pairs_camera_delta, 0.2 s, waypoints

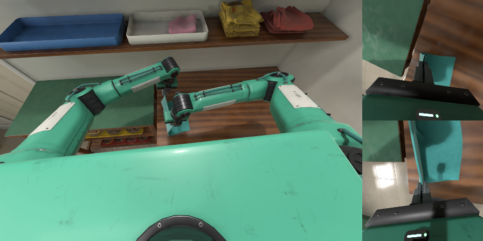R -49 13 653, -27 34 90, 94 -13 33, 3. L -103 -168 743, -26 36 89, 94 -12 32, 3. Base. Camera 1469, 0 -45 -90

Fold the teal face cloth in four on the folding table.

R: position x=+27 y=-2 z=+13 rotation rx=-2.1 ry=-3.8 rz=+1.3 grip=-2 | L: position x=+26 y=-1 z=+13 rotation rx=-2.1 ry=-3.8 rz=+1.3 grip=-2 | base forward=+0 left=+0 turn_left=+0.0
